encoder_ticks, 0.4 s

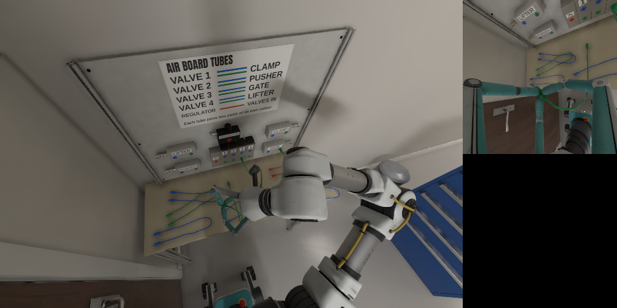R joints 140 56 -75 119 -61 79 23, 416 -42 332, 41 51 -76, -47 -59 -65, 10, tips 0 -9 167, 11 5 167, -11 5 166. Torso joints 201. Base. Head -16 53. Camera 222 -29 861, 57 -17 -80, -28 -96 0
3639,2683,1192,3399,1351,2948,2311,10,0,-9,167,11,5,167,-11,5,166,201,0,0,2048,1861,2654

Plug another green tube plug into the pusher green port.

3638,2683,1193,3397,1352,2949,2310,0,0,-9,167,-1,4,161,1,4,160,201,0,0,2048,1860,2655
